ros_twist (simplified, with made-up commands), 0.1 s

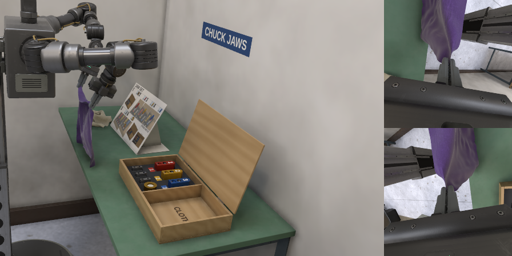R 292 -111 311, -41 19 -89, 91 2 -41, 2. L 287 188 311, -40 -21 -89, -91 -1 41, 2. Base. Camera -34 -1774 880, 42 84 -35, 91 -40 12

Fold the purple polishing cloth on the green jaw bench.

right_twist: {linear: {x: -0.078, y: -0.009, z: -0.032}, angular: {x: -0.04, y: 0.34, z: 0.03}}
right_gripper: {position: 0.000}
left_twist: {linear: {x: -0.086, y: 0.003, z: -0.027}, angular: {x: 0.03, y: 0.34, z: 0.01}}
left_gripper: {position: 0.004}
cmd_vel: {linear: {x: 0.000, y: 0.000}, angular: {z: 0.00}}
